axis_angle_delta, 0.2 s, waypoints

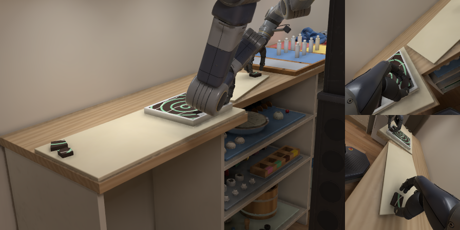R 485 -504 44, 1 1 -100, 24 97 1, 48, tips 15 16 125, 23 78 126, 6 78 125, -10 40 66, -21 39 59. L 341 -69 54, 2 1 -100, -100 -2 -2, 22, tips 15 -27 124, 23 -64 126, 7 -64 126, -10 -42 56, -22 -42 51. Base. Camera -543 1140 532, 64 -69 -34, -74 -67 -4

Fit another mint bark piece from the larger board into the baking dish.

right position: 0.0 0.0 0.0; rotation: 0.29 -0.51 0.81 0.4; gripper: 4.8; thumb: 0.0 0.0 0.0; index: 0.0 0.1 0.0; middle: 0.0 0.0 0.0; ring: 0.0 0.0 0.0; little: -0.1 0.0 0.0
left position: 0.1 0.0 -0.3; rotation: -0.99 -0.14 0.05 0.3; gripper: 0.7; thumb: 0.1 -1.0 -0.2; index: -0.1 0.4 -0.1; middle: 0.0 0.5 -0.2; ring: 0.1 0.1 0.0; little: 0.1 0.1 0.0
base: 0.0 0.0 0.0
